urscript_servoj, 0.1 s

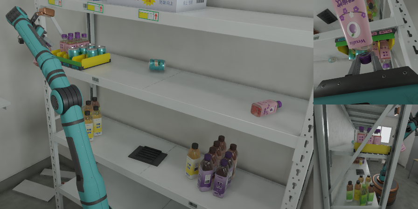R joints -66 18 44 -49 109 58, 484 567 642, 65 -28 -70, 28 95 -13, 30. Base. Camera -874 -625 1043, 85 33 -40, 38 -92 5
servoj([-1.1571, 0.3089, 0.7631, -0.8558, 1.9077, 1.0205])
rq_move(186)
set_base([0.000, 0.000, 0.0000])

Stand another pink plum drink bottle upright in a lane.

servoj([-1.1833, 0.3196, 0.7314, -0.9222, 1.8607, 1.1103])
rq_move(209)
